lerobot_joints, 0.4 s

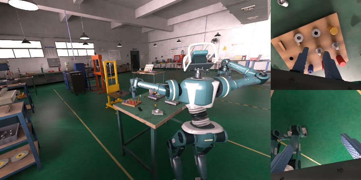R joints 40 102 -6 118 -64 115 -151, 269 -419 266, 0 0 -100, 0 -100 0, 110. L joints 112 63 -123 62 -75 83 -76, 495 537 91, 0 0 -100, -95 -32 0, 34. Torso joints 325. Base. Camera -877 536 568, 96 -2 -27, -4 -100 -6
{"right_j1.pos": 39.9, "right_j2.pos": 102.1, "right_j3.pos": -6.1, "right_j4.pos": 117.8, "right_j5.pos": -63.7, "right_j6.pos": 114.8, "right_j7.pos": -151.3, "right_grip.pos": 100, "left_j1.pos": 112.2, "left_j2.pos": 62.7, "left_j3.pos": -123.1, "left_j4.pos": 62.3, "left_j5.pos": -74.8, "left_j6.pos": 83.4, "left_j7.pos": -75.7, "left_grip.pos": 31, "t1.pos": 324.5, "forward.pos": 0.0, "left.pos": 0.0, "turn_left.pos": 0.0}

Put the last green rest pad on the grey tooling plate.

{"right_j1.pos": 40.0, "right_j2.pos": 102.1, "right_j3.pos": -6.2, "right_j4.pos": 117.8, "right_j5.pos": -63.7, "right_j6.pos": 114.8, "right_j7.pos": -151.3, "right_grip.pos": 100, "left_j1.pos": 103.5, "left_j2.pos": 58.5, "left_j3.pos": -121.4, "left_j4.pos": 44.9, "left_j5.pos": -71.0, "left_j6.pos": 81.1, "left_j7.pos": -88.5, "left_grip.pos": 31, "t1.pos": 324.5, "forward.pos": 0.1, "left.pos": 0.0, "turn_left.pos": 0.0}
